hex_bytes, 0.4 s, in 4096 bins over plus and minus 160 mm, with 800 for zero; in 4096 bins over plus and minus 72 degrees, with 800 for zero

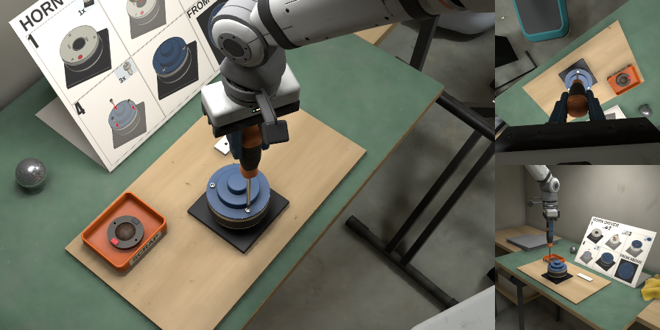R 7 761 516, -1 100 0, -92 0 -39, 29. Camera 1014, 1 84 54, 100 -1 0

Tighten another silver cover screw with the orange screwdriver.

7FD8157FE80380527BFFF
